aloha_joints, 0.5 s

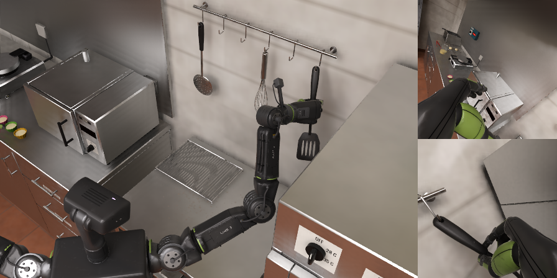R joints 145 70 -84 65 26 -88 91, 371 -736 616, 79 -43 -44, -41 -90 14, 4, tips 16 33 124, 18 60 125, 7 45 62, -10 43 56, -22 42 51. L joints 119 59 -44 84 89 -92 85, 437 315 623, 45 -79 -42, -87 -49 0, 96, tips 15 12 123, 21 -106 124, 4 -106 125, -13 -107 122, -28 -104 102. Torso joints 458. Camera -743 -270 1561, 72 -7 -69, -12 -99 -2
[2.082, 1.038, -0.770, 1.474, 1.551, -1.607, 1.481, 1.00, 0.015, 0.012, 0.123, 0.021, -0.106, 0.124, 0.004, -0.106, 0.125, -0.013, -0.107, 0.122, -0.028, -0.104, 0.102, 2.533, 1.225, -1.459, 1.136, 0.448, -1.532, 1.586, 0.05, 0.016, 0.033, 0.124, 0.018, 0.060, 0.125, 0.007, 0.045, 0.062, -0.010, 0.043, 0.056, -0.022, 0.042, 0.051, 0.458]

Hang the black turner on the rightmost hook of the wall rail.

[2.081, 1.039, -0.770, 1.474, 1.551, -1.606, 1.481, 1.00, 0.015, 0.012, 0.123, 0.021, -0.106, 0.124, 0.004, -0.106, 0.125, -0.013, -0.107, 0.122, -0.028, -0.104, 0.102, 2.381, 1.362, -1.428, 1.273, 0.465, -1.286, 1.918, 0.00, 0.015, 0.048, 0.119, 0.018, 0.044, 0.119, 0.007, 0.046, 0.062, -0.010, 0.043, 0.056, -0.021, 0.042, 0.051, 0.458]
